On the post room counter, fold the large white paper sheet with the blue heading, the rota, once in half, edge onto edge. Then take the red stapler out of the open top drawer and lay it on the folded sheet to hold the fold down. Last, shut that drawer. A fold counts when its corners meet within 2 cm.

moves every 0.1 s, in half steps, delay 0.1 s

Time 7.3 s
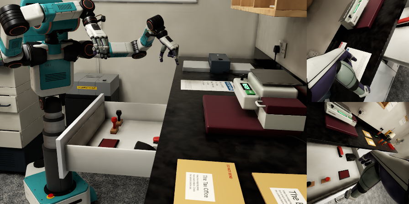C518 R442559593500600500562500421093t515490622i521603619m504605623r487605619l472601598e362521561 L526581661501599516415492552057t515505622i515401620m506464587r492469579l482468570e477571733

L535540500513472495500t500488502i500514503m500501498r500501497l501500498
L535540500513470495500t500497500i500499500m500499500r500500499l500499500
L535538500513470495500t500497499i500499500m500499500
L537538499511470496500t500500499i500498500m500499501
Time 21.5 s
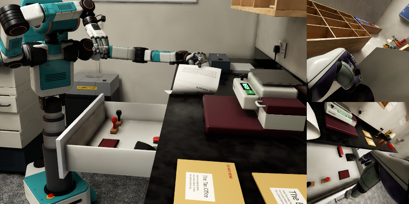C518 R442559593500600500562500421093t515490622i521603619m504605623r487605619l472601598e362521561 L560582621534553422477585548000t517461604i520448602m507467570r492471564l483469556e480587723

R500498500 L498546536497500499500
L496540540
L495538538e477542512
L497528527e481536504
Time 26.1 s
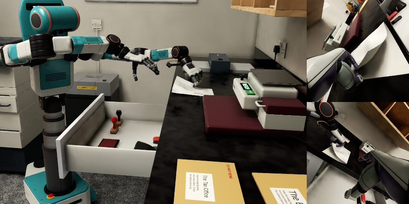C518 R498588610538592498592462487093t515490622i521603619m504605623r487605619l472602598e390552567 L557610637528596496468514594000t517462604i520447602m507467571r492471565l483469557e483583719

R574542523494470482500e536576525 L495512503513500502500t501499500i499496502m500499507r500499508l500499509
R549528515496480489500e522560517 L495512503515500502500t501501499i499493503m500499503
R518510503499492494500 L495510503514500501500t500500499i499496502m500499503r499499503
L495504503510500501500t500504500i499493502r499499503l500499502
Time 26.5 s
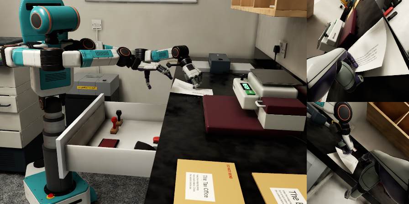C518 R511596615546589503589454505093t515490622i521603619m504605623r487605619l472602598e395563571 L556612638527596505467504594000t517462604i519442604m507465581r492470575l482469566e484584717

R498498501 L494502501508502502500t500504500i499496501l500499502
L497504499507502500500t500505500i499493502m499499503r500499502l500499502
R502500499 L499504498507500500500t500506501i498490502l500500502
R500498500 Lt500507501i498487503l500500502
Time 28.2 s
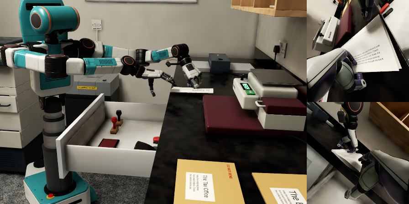C518 R515607615547588503588453505093t515490622i521603619m504605623r487605619l472602598e398571575 L555611638527596512467498594012t518473604i517429606m506464587r491469579l482468570e485584714

R500536500e499546503
R502532499e498542504
R502526499 Li500501501
R499520503
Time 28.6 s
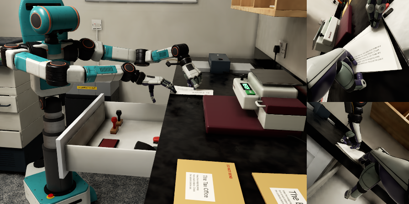C518 R515614615547588503588453505093t515490622i521603619m504605623r487605619l472602598e398578575 L555611638527596512467498594012t518473604i517430606m506464587r491469579l482468570e485584714

R498514501
R500508500 Li500501501
Li500502500
Rm500497501
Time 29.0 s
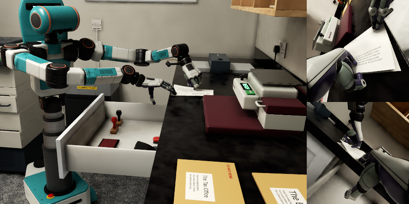C518 R515615615548588503588452505093t515490622i521603619m504608622r487605619l472602598e397580575 L555611638527596512467498594011t518473604i517430606m506464587r491469579l482468570e485584714

Rm500496501
Rm500495501 Li500502500
Li500503500
R500502500m500494502
R500490500
R500476500m500493502
R501466502m500496501 Li500502500
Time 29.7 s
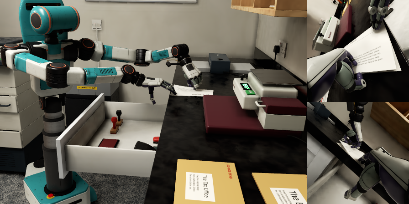C518 R515613615548588503588452505093t515490622i521603619m504603624r487605619l472602598e398578575 L555611638527596512467498594011t518473604i517432605m506464587r491469579l482468570e485584714

R498462501m500502499
R496460500 L499504503
R488460500m500503499 L499498503
R469452499 L501488509
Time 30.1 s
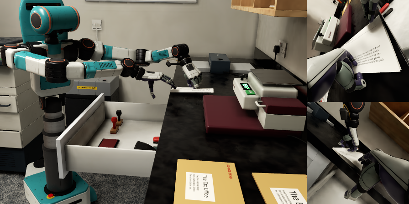C518 R514605615547588503588453505093t515490622i521603619m504604623r487605619l472602598e397572573 L555611638526596512467497594010t518473604i518433605m506464587r491469579l482468570e485584714

R453446495 L502476515
R443448487 L500462519i500499500
R445454477499504503500 L496454521
R443462455500510504500 L490438518
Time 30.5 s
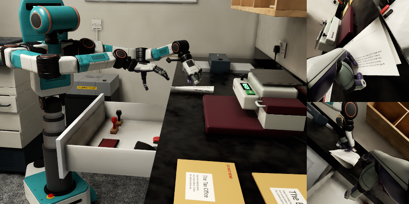C518 R503594612547588502588453504093t515490622i521603619m504605623r487605619l472602598e390566565 L555604642526596512467497595010t518473604i518432606m506464587r491469579l482468570e485581716

R441466432501514506500 L480422514
R439472417502516508500 L476414510
R439474413502518508500 L478420510
R439476413502518508500 L486450508
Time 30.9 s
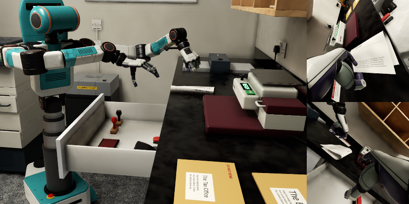C518 R491588597543590498590457494093t515490622i521603619m504605623r487605619l472602598e380562557 L551589644527596512468497595010t518473604i518432606m506464587r491469579l482468570e485578716

R442474414501516506500
R442474414501516506500
R442474414502518508500
R440474415502518508500
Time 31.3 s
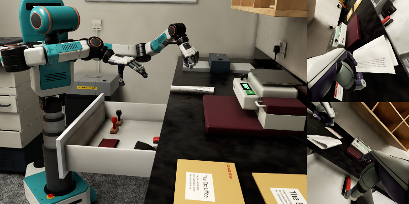C518 R477582576538592494590462480093t515490622i521603619m504605623r487605619l472602598e362556547 L550585645526596512468497595010t518473604i518432606m506464587r491469579l482468570e485577716

R440474415501518509500
R441474412501518506500
R442476414501516506500
R442476414502516508500
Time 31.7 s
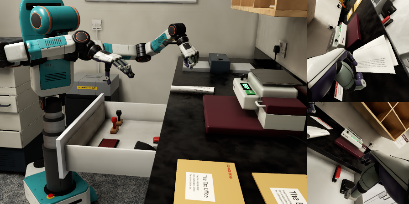C518 R464577556533594490588466468093t515490622i521603619m504605623r487605619l472602598e348553542 L550585645526596512468497595010t518473604i518432606m506464587r491469579l482468570e485577716

R442474414502518508500
R442474414501518506500
R439474413500518507500
R439474413500518507500
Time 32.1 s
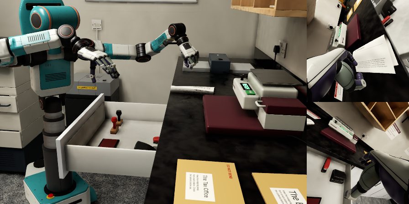C518 R450571537526596488585471455093t515490622i521603619m504605623r487605619l472602598e337550541 L550585645526596512468497595010t518473604i518432606m506464587r491469579l482468570e485577716

R446476420501516506500
R467486452502510503500
R488494484
hold
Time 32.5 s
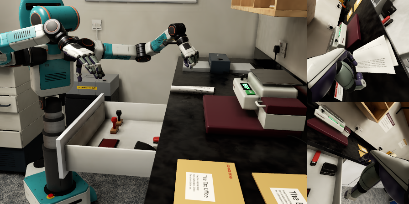C518 R443568526522597487582474449093t515490622i521603619m504605623r487605619l472602598e332549541 L550585645526596512468497595010t518473604i518432606m506464587r491469579l482468570e485577716

R501500502498500501500
Li500499500
Lt500502504i499495505m500498504r500500501
Lt502512512i498484512m499488518r499497513l500499505
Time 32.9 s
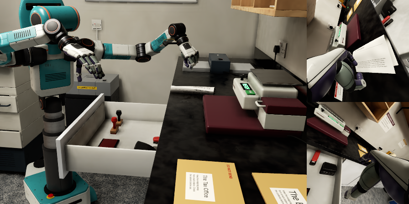C518 R443568526522597486582474449093t515490622i521603619m504605623r487605619l472602598e332549541 L550585645526596512468497595012t518473605i517431607m506464588r491469579l482468570e485577716

Lt500524517i500474514m498461534r497480534l497491522
Lt498530514i503474509m498440531r496445541l491461535
Lt497525506i503483502m499444517r497431526l492442526
Li502494500r497451509l494442506
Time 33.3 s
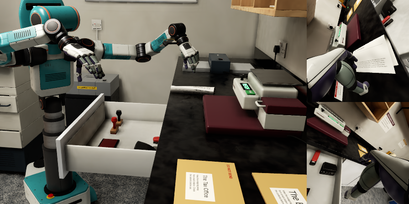C518 R443568526522597486582474449093t515490622i521603619m504605623r487605619l472602598e332549541 L550585645526596512468497595084t517503623i519401620m504408624r487421623l477434605e485577716

Lt499507500i502495499m500486499r500474497l495465494
Lt500503500
L496498493t499499500i501499500m500501500r501503500l499497498
L477502460503504494500r501500499l500499500
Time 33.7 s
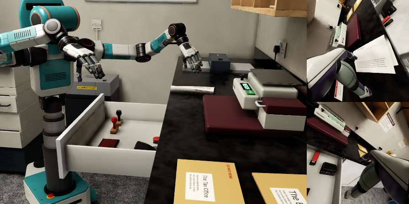C518 R443568526522597486582474449093t515490622i521603619m504605623r487605619l472602598e332549541 L550585644526596512468497595093t516510622i521397619m504395623r487397620l472400599e485577715

L453506425505510488500m500501500l500501500
L443506408504512484500t500498500r500500499l500501501
L442506406506512483500t500495501i500502501m500501500r500504500l500503502
R498498501 L443506408506512483500t500499500i500501501m500501500r500501500l500499499
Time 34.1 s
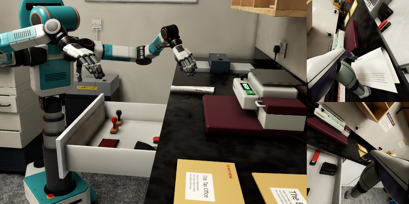C518 R443568526522597486582474449093t515490622i521603619m504605623r487605619l472602598e332549541 L539586626538592513475496597093t515506622i521399620m504397623r488399620l472401600e488581707

L443508408504514484500t500497500i500504501m500504500r500503500l500501500
L443508408505514485500t500497499i500504501m500504500r500503500l500502501
L443508408505512485500m500504500r500504500l500502501e507512433
R500498500 L443506408504512484500t500496500m500504500r500504500l500503502
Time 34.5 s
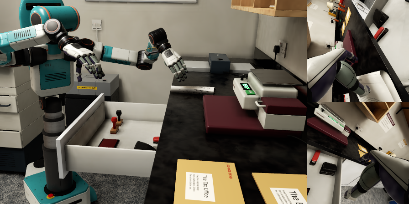C518 R443568526522597486582474449093t515490622i521603619m504605623r487605619l472602598e332549541 L528588606550586513484495598086t515502622i521403621m504401623r488403620l472403601e489585692

L443506408504512484500t500495500i500501501m500504500r500504500l500505502
L443506408504512484500i500505501m500504500r500504500l500501501
L444508410506512483500t500496500i500507502m500504500r500504500l500502501
L443508411504512484500t500496500i500502501m500504500r500504500
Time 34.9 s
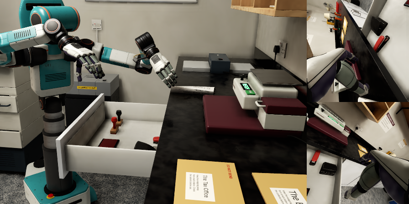C518 R443568526522597486582474449093t515490622i521603619m504605623r487605619l472602598e332549541 L516589585561578511492492599076t515498622i521407622m504406623r488408620l471406602e489587675

L443508411504514484500i500502501m500505500r500504500l501503501
L444508410504514484500t500497500i500504501m500505500r500504500l501504501
L446512413504512484500t499497500m500505500r500504500
L452522424506512483500i500505501m500505500r500504500l500503501
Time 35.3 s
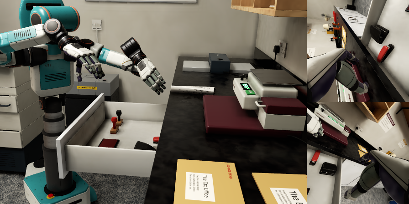C518 R443568526522597486582474449093t515490622i521603619m504605623r487605619l472602598e332549541 L504591565571570508500489599068t515494622i521412623m504411623r488413620l472410604e484588657

L460534436505512485500t500497500i500504500m500504500l500503502
L469546451501508490500t500497500
L480556466500504496500t500497500l500499500
L489568481t500497500m500502500l500501500e489526497
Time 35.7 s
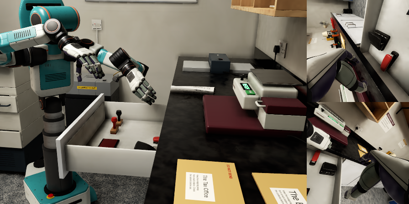C518 R443568526522597486582474449093t515490622i521603619m504605623r487605619l472602598e332549541 L497601554577564505505486599060t515490622i521416623m504415623r488415620l472413605e480592649

L495576491t500501500m500501500
L496584498t500499500i500501500l500502501
L499586498t500501500i501500500
L500588500t500499500
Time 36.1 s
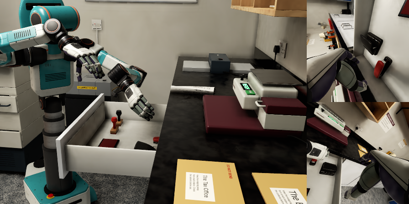C518 R443568526522597486582474449093t515490622i521603619m504605623r487605619l472602598e332549541 L497619552577564505505486599058t515489622i521416623m504416623r488415620l472414605e477600651

L501582502
L499550503
hold
hold
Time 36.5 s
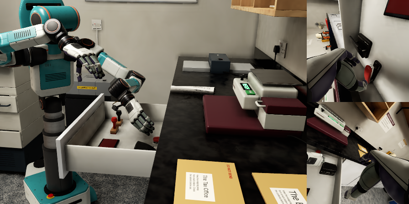C518 R443568526522597486582474449093t515490622i521603619m504605623r487605619l472602598e332549541 L497631552577564505505486599058t515489622i521416623m504416623r488415620l472414605e476605653

L500498500
L504502500
L521514497
L542528492
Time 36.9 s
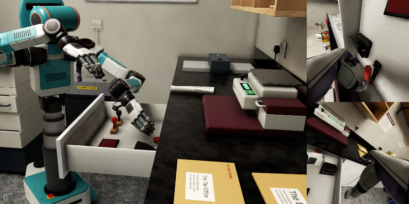C518 R443568526522597486582474449093t515490622i521603619m504605623r487605619l472602598e332549541 L499632552577564505505486599058t515489622i521416623m504416623r488415620l472414605e476605653

L552536490
L551538493i500501500r500501500l500501500
L548534495
L545530494t500499500m500501500
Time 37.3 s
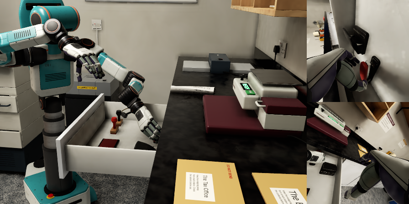C518 R443568526522597486582474449093t515490622i521603619m504605623r487605619l472602598e332549541 L510640550577564505504486599058t515489622i521416623m504416623r488416620l472415605e475606653

L536524495r500501500l500501500
L527518495500500500500t500499500i500502500m500502500l500496499
L524516497t500498500i499503500m500501500r500502500l500499500
L520514498t500491499i499506500m500503499l500502501
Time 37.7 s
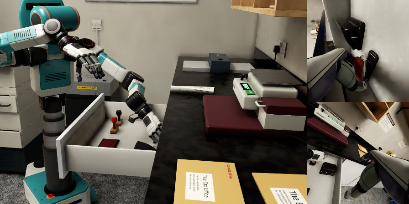C518 R443568526522597486582474449093t515490622i521603619m504605623r487605619l472602598e332549541 L517645549577564506504486599055t515488622i521418623m504418623r488417620l472413605e474606651

L512508500t500499500i500501500m500501500l500499500
Lt500495499i500503500m500502499l500501500
Lt500503500i500498500m500500501l500502501
Li500502500m500502500r500501500l500501500
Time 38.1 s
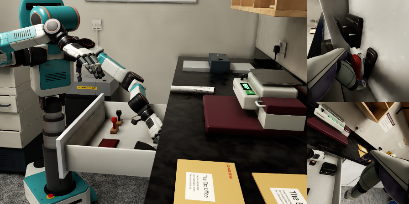C518 R443568526522597486582474449093t515490622i521603619m504605623r487605619l472602598e332549541 L518646549577564505505486599048t515483621i521421623m504419623r488418620l472415605e474606651

L500500500t500500501i500505500m500504500r500505500l500501500
Li500505500m500505500l500504501
Lt500497500i500505500m500505500r500505500l500503501
Lt500497500i500505500m500505500r500505500l500501500
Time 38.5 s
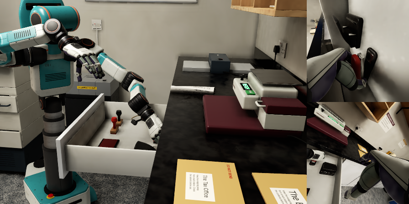C518 R443568526522597486582474449093t515490622i521603619m504605623r487605619l472602598e332549541 L519646549577564505504486599043t515483622i521426623m504424623r488423620l472418606e474606651

Li500505500m500505500r500505500l500503501
Lt500498500i500505500m500505500r500506500l501505501
Lt500496500i500505500m500505500r500506500
Lt500495500i500505500m500505500r500506500l500505501
